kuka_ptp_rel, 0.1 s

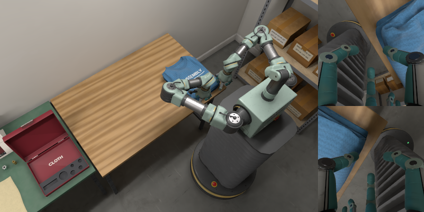R joints 94 29 -107 131 -126 91 74, 358 -101 907, 2 0 -100, -100 -3 -2, 55, tips 0 -36 146, 31 18 146, -31 18 147. L joints 94 29 -107 132 -127 92 78, 351 99 908, 3 0 -100, 100 2 3, 55, tips 0 35 147, 31 -18 147, -31 -18 146. Torso joints 376. Base. Camera -206 917 2445, 39 -32 -87, -60 -80 2

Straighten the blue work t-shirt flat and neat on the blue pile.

R: PTP_REL {A1 0.50, A2 0.04, A3 0.45, A4 0.09, A5 0.94, A6 0.34, A7 -0.32}
R: GRIP(55.2)
L: PTP_REL {A1 0.45, A2 0.13, A3 0.57, A4 0.09, A5 1.04, A6 0.30, A7 -0.36}
L: GRIP(55.0)
